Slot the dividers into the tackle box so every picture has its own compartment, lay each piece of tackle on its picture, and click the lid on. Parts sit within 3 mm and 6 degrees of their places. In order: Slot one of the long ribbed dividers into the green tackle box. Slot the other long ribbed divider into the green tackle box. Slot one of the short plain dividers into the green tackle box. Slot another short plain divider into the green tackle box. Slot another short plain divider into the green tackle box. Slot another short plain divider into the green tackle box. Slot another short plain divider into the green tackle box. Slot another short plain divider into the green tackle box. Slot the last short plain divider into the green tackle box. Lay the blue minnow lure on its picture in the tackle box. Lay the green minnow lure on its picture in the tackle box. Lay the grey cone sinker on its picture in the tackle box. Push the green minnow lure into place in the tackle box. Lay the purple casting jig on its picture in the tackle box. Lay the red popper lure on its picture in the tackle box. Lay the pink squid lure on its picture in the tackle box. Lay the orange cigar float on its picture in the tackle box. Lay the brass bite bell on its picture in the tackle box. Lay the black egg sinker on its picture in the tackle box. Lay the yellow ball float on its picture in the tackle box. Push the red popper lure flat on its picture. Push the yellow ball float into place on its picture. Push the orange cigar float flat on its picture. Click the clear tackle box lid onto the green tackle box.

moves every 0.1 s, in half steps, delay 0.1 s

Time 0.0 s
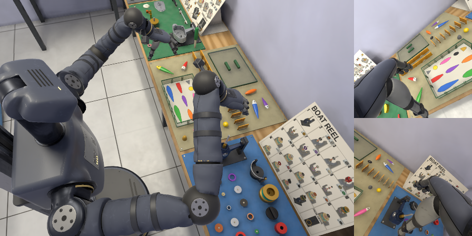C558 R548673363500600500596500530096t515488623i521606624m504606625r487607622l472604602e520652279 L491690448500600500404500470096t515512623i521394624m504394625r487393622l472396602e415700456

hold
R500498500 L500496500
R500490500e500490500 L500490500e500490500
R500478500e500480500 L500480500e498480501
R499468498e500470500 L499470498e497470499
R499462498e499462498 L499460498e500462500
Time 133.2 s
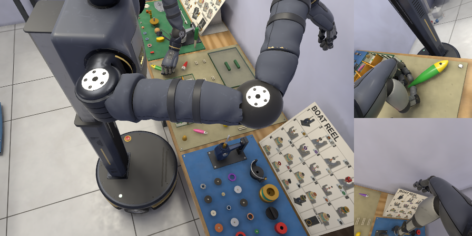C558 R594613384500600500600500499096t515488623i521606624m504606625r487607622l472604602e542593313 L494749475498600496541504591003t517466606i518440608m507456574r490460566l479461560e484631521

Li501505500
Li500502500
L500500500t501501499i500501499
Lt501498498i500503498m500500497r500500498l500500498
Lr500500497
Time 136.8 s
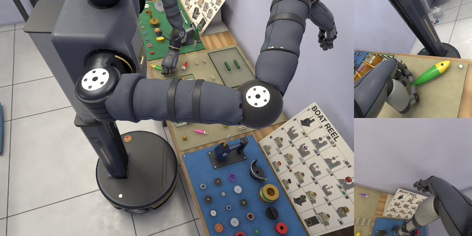C558 R594613384500600500600500499096t515488623i521606624m504606625r487607622l472604602e542593313 L494749475498600496541504591000t517464606i519447607m506456566r490460559l479460553e484631521

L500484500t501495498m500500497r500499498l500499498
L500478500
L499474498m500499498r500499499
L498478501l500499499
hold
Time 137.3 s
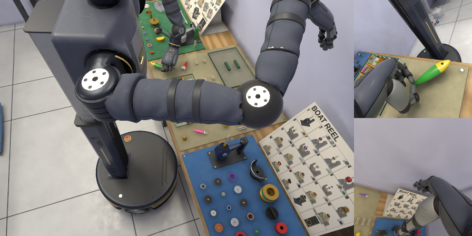C558 R594613384500600500600500499096t515488623i521606624m504606625r487607622l472604602e542593313 L494743475498600496541504591000t518461605i520449606m506455563r490459557l478459551e481627523

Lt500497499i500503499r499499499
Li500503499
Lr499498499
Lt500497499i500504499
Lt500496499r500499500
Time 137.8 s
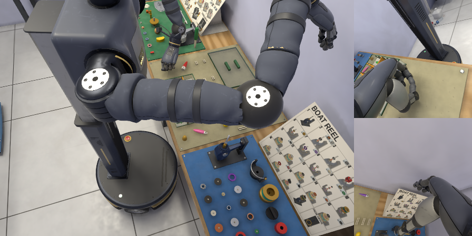C558 R594613384500600500600500499096t515488623i521606624m504606625r487607622l472604602e542593313 L494743475498600496541504591000t518461605i519449606m506455562r490457556l478458551e481627523

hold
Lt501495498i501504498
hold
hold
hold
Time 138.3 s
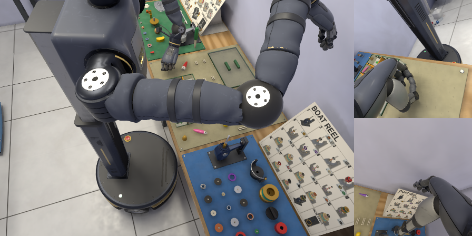C558 R594613384500600500600500499096t515488623i521606624m504606625r487607622l472604602e542593313 L494743475498600496541504591000t518461606i520450607m506455562r490457556l478458551e481627523

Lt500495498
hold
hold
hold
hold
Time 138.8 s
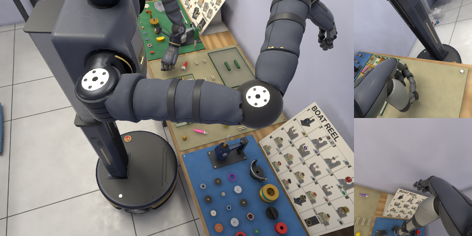C558 R594613384500600500600500499096t515488623i521606624m504606625r487607622l472604602e542593313 L494743475498600496541504591000t518460606i520450607m506455562r490457556l478458551e481627523

L500484500
L500466500500498500500t500498499i500501499m500500502r500501501l500500501
L500442500500486500500t500508501i499490501m500501506r500501502l501503503
L500422500500472500500t499516501i498480501m500502508r500503506l501502505
L507404502500454500500t499517501i497479500m500500506r500502506l501502507
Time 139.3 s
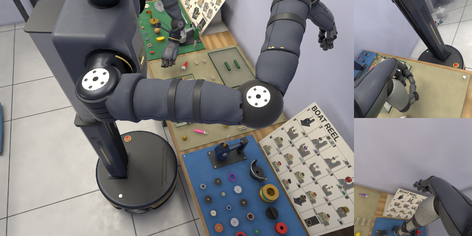C558 R594613384500600500600500499096t515488623i521606624m504606625r487607622l472604602e542593313 L494734475498600496534504594000t517464606i519445607m506456566r490458557l478460552e476622524

L516392503500438500500m500500506r500501504
L529388504500430500500t500505500r500500502
L543394507498428501500m500500503r500500502l500500502
L564406510497428499500r500500502e426454485
L582422514499428498500r500500502e453470488
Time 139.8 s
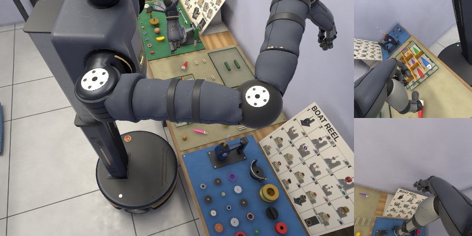C558 R594613384500600500600500499096t515488623i521606624m504606625r487607622l472604602e542593313 L501706477501600496477504597022t517478607i517427607m506456574r490460564l479461559e451603525

L594444516500430500500r500500502
L596464517500434500500
L583480516500446500500
L564492510499460498500
L552498508499468498500
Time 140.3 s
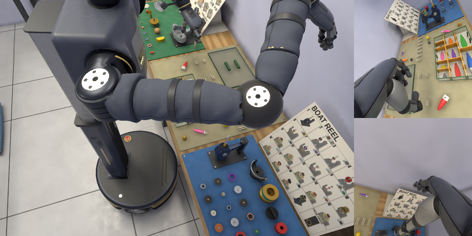C558 R594613384500600500600500499096t515488623i521606624m504606625r487607622l472604602e542593313 L524694481502600497428504569022t517479607i517427607m506456574r490460566l478461559e449598524

L548500508500470500500
L546500508500470500500e536500504
L548502508499470498500
L550506509500468500500
L553506510500466500500
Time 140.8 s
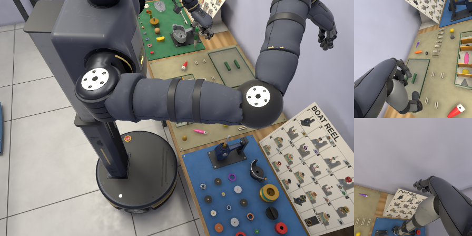C558 R594613384500600500600500499096t515488623i521606624m504606625r487607622l472604602e542593313 L537695483504600498412504547022t517479607i517427607m506456574r490460566l478461559e458599525

L553504510500466500500
L557506510502464499500
L567508513501458497500
L562506511499462498500
L545504506500472500500
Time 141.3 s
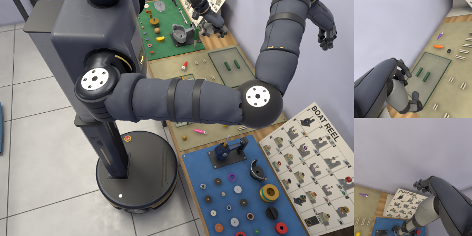C558 R594613384500600500600500499096t515488623i521606624m504606625r487607622l472604602e542593313 L553697486504600499401504514022t517479607i517427607m506456574r490460566l479461559e466610526

L525500503502484499500
hold
L500498500500498500500
hold
hold
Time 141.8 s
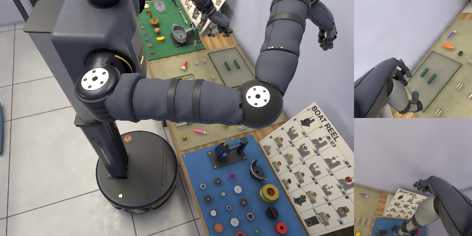C558 R594613384500600500600500499096t515488623i521606624m504606625r487607622l472604602e542593313 L558697487504600500400504504022t517479607i517427607m506456574r490460566l479461559e470614526

hold
B499500505
B496500517
L498500501 B491500534
R495498504 L495500504 B487499550
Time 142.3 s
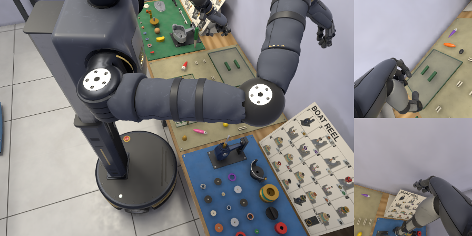C558 R593614390500600500600500504096t515488623i521606624m504606625r487607622l472604602e543593317 L552697491504600500400504500022t517479607i517427607m506456574r490460566l479461559e462614527

R492496507 B484499562
L493500505 B482499568
R497498503 B482499569
L499498498 B482499567
B484499561
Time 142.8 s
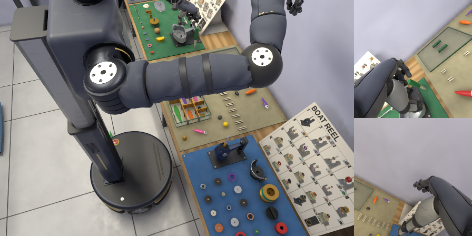C558 R579613423500600500597500525096t515488623i521606624m504606625r487607622l472604602e548592337 L518697512504600501403504478022t517479607i517427607m506456574r490460566l479461559e428614527

R502500495 B487499549
B491500534
L504500499 B495500516
R507502495 B496500504
R508502493 L507500497 B491500499
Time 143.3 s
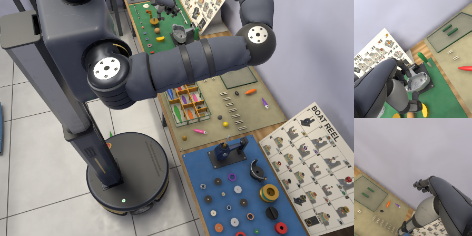C558 R568613440500600500592500538096t515488623i521606624m504606625r487607622l472604602e548592354 L495697520504600501406505465022t517479607i517427607m506456574r490460566l479461559e399613521

B483500498
B474500499
R487494499 B466500500
B458500501
B451500501
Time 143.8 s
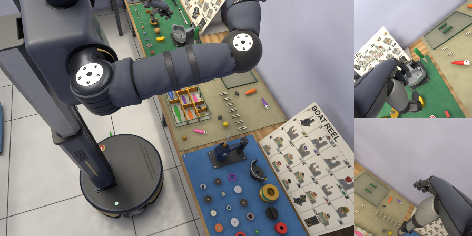C558 R557613434500600500593500538096t515488623i521606624m504606625r487607622l472604602e539593348 L485697515504600501406504466022t517479607i517427607m506456574r490460566l479461559e391614518

B445500501
B440500500
B436500500
B433500500
B430500500
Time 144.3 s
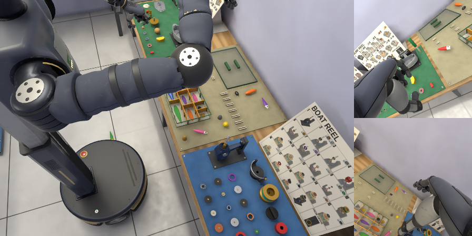C558 R528614422500600500593500538096t515488623i521606624m504606625r487607622l472604602e511593337 L456697503504600501406504465022t517479607i517427607m506456574r490460566l479461559e363614506

B428500500
B428500500
B429500500
B431500500
B433500499
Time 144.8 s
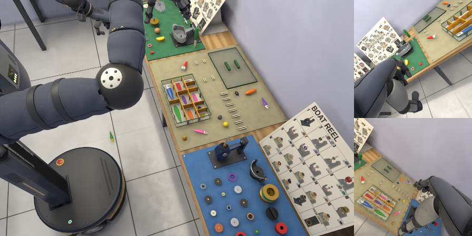C558 R489613406500600500593500538096t515488623i521606624m504606625r487607622l472604602e469593320 L417697487504600501406504465022t517479607i517427607m506456574r490460566l479461559e320614489

B437500499
L502500499 B442500500
B448500500
B454500500
B461500500
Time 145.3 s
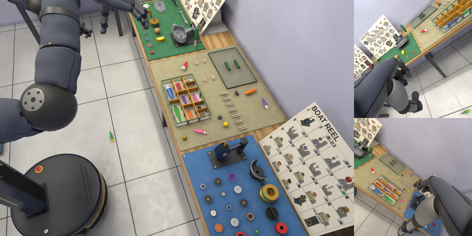C558 R463613395500600500593500538096t515488623i521606624m504606625r487607622l472604602e445593310 L391697476504600501406504466022t517479607i517427607m506456574r490460566l479461559e297614479

B468500500
B477500500
B485500500
hold
hold
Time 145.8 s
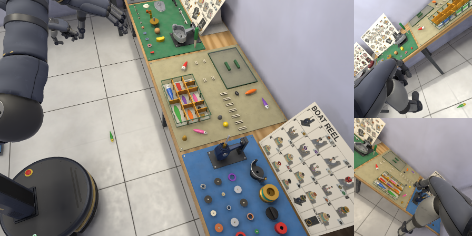C558 R451613390500600500593500538096t515488623i521606624m504606625r487607622l472604602e431593305 L378697471504600501406505465022t517479607i517427607m506456574r490460566l479461559e283614474

hold
hold
hold
hold
hold
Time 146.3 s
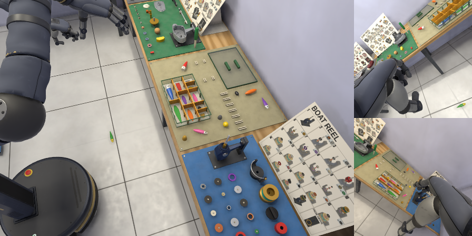C558 R452613390500600500593500538096t515488623i521606624m504606625r487607622l472604602e431593304 L379697471504600501406504466022t517479607i517427607m506456574r490460566l479461559e283614473

hold
hold
R500502500 L500502500
R499506498e500506500 L499506498e500506500
R499514498e500514500 L499514498e500514500
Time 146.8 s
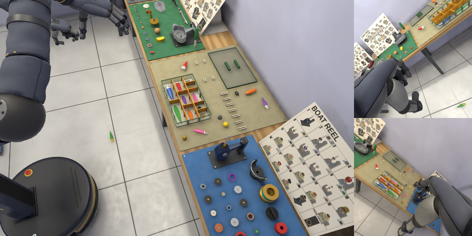C558 R451614390500600500593500538096t515488623i521606624m504606625r487607622l472604602e431593304 L379698471504600501406504466022t517479607i517427607m506456574r490460566l479461559e283614474

R500522500e500524500 L500522500e500524500
R500530500e500530500 L501528502e500530500
R500536500e500536500 L500536500e500536500
R500542500e500542500 L500542500e500542500
R500550500e500548500 L499550498e503546501
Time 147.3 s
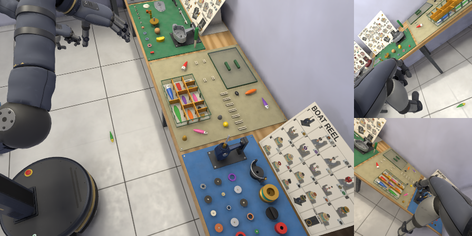C558 R451623390500600500593500538096t515488623i521606624m504606625r487607622l472604602e431602304 L379706471504600501406504466022t517479607i517427607m506456574r490460566l479461559e283623474

R500554500e501548497 L500554500e503548501
R502550499e501546497 L500550500e503546501
R500542500e500544500 L499544498e500544500
R499540498e500542500 L499540498e500542500
R499540498e500542500 L500540500e500542500
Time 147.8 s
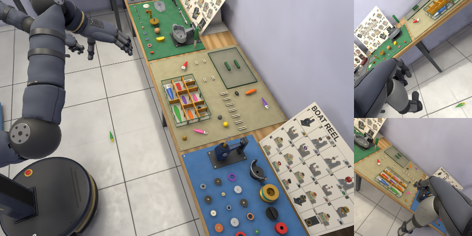C558 R452635390500600500593500538096t515488623i521606624m504606625r487607622l472604602e431612304 L379718471504600501406504466022t517479607i517427607m506456574r490460566l479461559e283633474

R500542500e500542500 L500542500e500542500
R500540500e501542502 L500540500e500542500
R500538500e500540500 L500538500e498540501
R500540500e500540500 L500540500e500540500
R500542500e500540500 L500540500e500540500
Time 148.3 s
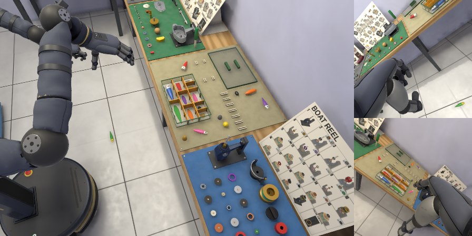C558 R452647390500600500593500538096t515488623i521606624m504606625r487607622l472604602e431625304 L379731471504600501406504466022t517479607i517427607m506456574r490460566l479461559e283646474

R500540500e500540500 L500540500e500540500
R500538500e500540500 L500538500e500540500
R499538498e500540500 L500538500e500540500
R499538498e500540500 L499538498e500540500
R500542500e500540500 L499542498e500542500
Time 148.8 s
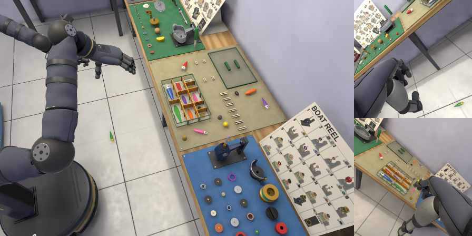C558 R452658390500600500593500538096t515488623i521606624m504606625r487607622l472604602e431636304 L379741471504600501406504466022t517479607i517427607m506456574r490460566l479461559e283657474

R500542500e500540500 L500542500e500542500
R500540500e500540500 L500540500e500540500
R500536500e500538500 L500538500e500538500
R500536500e500538500 L500536500e500538500
R499538498e500540500 L500538500e500538500
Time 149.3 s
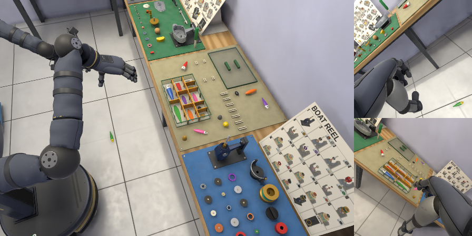C558 R452668390500600500593500538096t515488623i521606624m504606625r487607622l472604602e431647304 L379752471504600501406504466022t517479607i517427607m506456574r490460566l479461559e283668474

R499538498e500538500 L500538500e500538500
R500538500e500538500 L500538500e500538500
R500538500e500538500 L499538498e500538500
R500538500e500538500 L499536498e500538500
R500538500e500538500 L500538500e500538500
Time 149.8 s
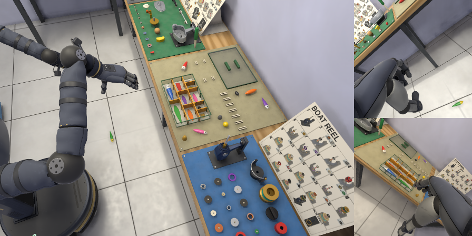C558 R451678390500600500593500538096t515488623i521606624m504606625r487607622l472604602e431655304 L379761471504600501406504466022t517479607i517427607m506456574r490460566l479461559e283676474

R500538500e500538500 L500538500e500538500
R500538500e500538500 L500538500e500538500
R500538500e500538500 L500538500e500538500
R499536498e500538500 L500538500e500538500
R499534498e500536500 L500534500e497536499
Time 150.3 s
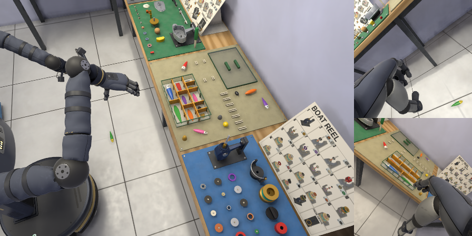C558 R452688390500600500593500538096t515488623i521606624m504606625r487607622l472604602e431665304 L379772471504600501406504466022t517479607i517427607m506456574r490460566l479461559e283686474

R500528500e498532501 L500526500e496534500
R500518500e499524503 L500518500e496526500
R500510500 L499510498e497514499
hold
R499502498
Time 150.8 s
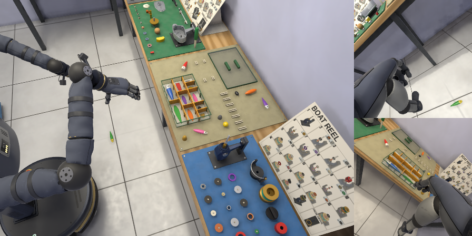C558 R452693390500600500593500538096t515488623i521606624m504606625r487607622l472604602e431672305 L379777471504600501406504466022t517479607i517427607m506456574r490460566l479461559e283694473

hold
hold
hold
R500502500 L500502500
R500506500e500506500 L500506500e500506500
R500514500e500514500 L500514500e500514500
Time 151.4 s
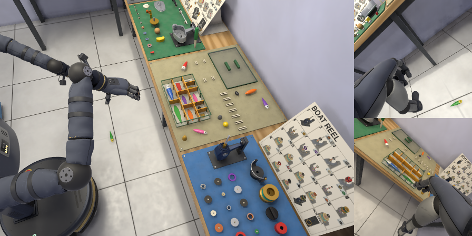C558 R452693390500600500593500538096t515488623i521606624m504606625r487607622l472604602e431673304 L379777471504600501406504466022t517479607i517427607m506456574r490460566l479461559e283694473

R500522500e500522500 L500522500e500522500
R500528500e500530500 L500528500e500530500
R500536500e500536500 L500536500e500536500
R500544500e500540500 L500542500e503540501
R500550500e501544497 L500550500e504542500
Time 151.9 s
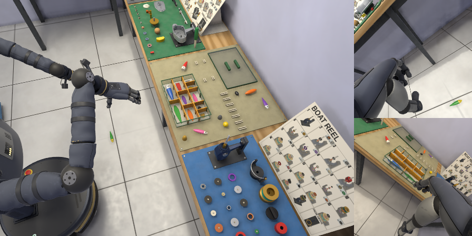C558 R451701390500600500593500538096t515488623i521606624m504606625r487607622l472604602e431679304 L379785471504600501406504466022t517479607i517427607m506456574r490460566l479461559e283700473

R500544500e501542497 L502544499e503542501
R500542500e500540500 L500542500e500540500
R499538498e500540500 L500540500e500540500
R499540498e500540500 L500540500e500540500
R500538500e500538500 L500536500e500538500
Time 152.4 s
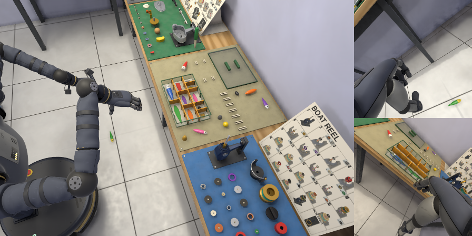C558 R451714390500600500593500538096t515488623i521606624m504606625r487607622l472604602e431693304 L379798471504600501406504466022t517479607i517427607m506456574r490460566l479461559e283714474

R500536500e500536500 L499536498e498536501
R500534500e500536500 L499536498e500536500
R500536500e500538500 L500536500e500538500
R500542500e500540500 L500540500e500540500
R500542500e500540500 L500542500e500540500
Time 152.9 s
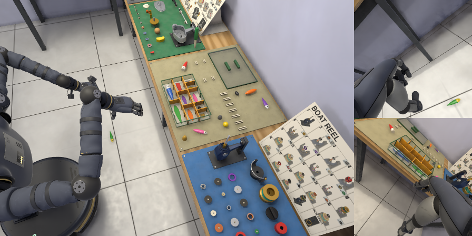C558 R452723390500600500593500538096t515488623i521606624m504606625r487607622l472604602e431700304 L379807471504600501406504466022t517479607i517427607m506456574r490460566l479461559e283721474

R500536500e500538500 L500536500e500538500
R500534500e500538500 L500534500e498536501
R500536500e500538500 L500536500e500538500
R500538500e500538500 L500538500e500538500
R500540500e500538500 L500540500e500538500
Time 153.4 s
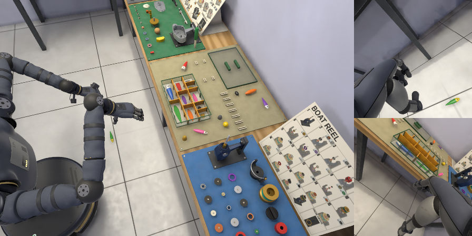C558 R452734390500600500593500538096t515488623i521606624m504606625r487607622l472604602e431711304 L379817471504600501406504466022t517479607i517427607m506456574r490460566l479461559e283732474

R499540498e500538500 L500540500e500538500
R499538498e500538500 L500538500e500538500
R500538500e500538500 L500536500e500538500
R500536500e500538500 L500538500e500538500
R500536500e500538500 L500538500e500538500
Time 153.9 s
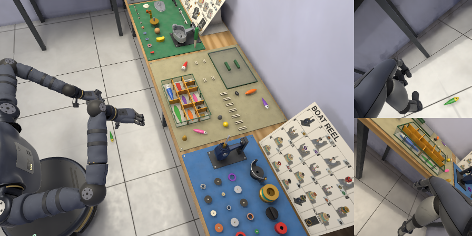C558 R452744390500600500593500538096t515488623i521606624m504606625r487607622l472604602e431721304 L379828471504600501406504466022t517479607i517427607m506456574r490460566l479461559e283742474

R500536500e500538500 L500536500e500538500
R500536500e500538500 L500534500e498536501
R500538500e500538500 L500538500e500538500
R500540500e500538500 L499540498e500538500
R500538500e500536500 L499536498e500538500
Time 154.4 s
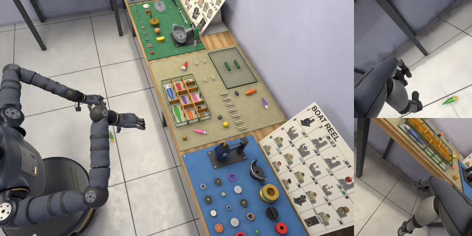C558 R452755390500600500593500538096t515488623i521606624m504606625r487607622l472604602e431734304 L379839471504600501406504466022t517479607i517427607m506456574r490460566l479461559e283754474

R499538498e500538500 L500536500e500538500
R499536498e500538500 L500536500e500538500
R500538500e500538500 L500540500e500540500
R500538500e500538500 L500538500e500540500
R500538500e500540500 L500538500e500538500
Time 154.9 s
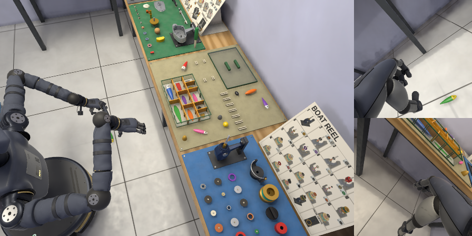C558 R452764390500600500593500538096t515488623i521606624m504606625r487607622l472604602e431742304 L379848471504600501406504466022t517479607i517427607m506456574r490460566l479461559e283763474

R500536500e500538500 L500536500e500536500
R500532500e498534501 L500532500e498536501
R500526500e497530503 L500526500e496534500
R500516500e499522503 L500516500e497522499
R500508500 L500508500e500510500
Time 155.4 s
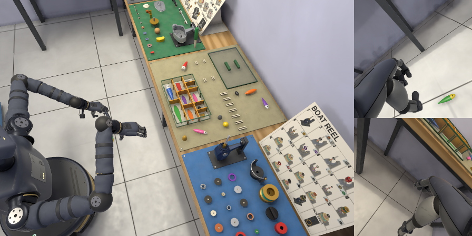C558 R452773390500600500593500538096t515488623i521606624m504606625r487607622l472604602e431751304 L379856471504600501406504466022t517479607i517427607m506456574r490460566l479461559e283773474

hold
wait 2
Li500500501
Lt500503504i499496507
Lt501512513i498486515
Lt500523517i498474516
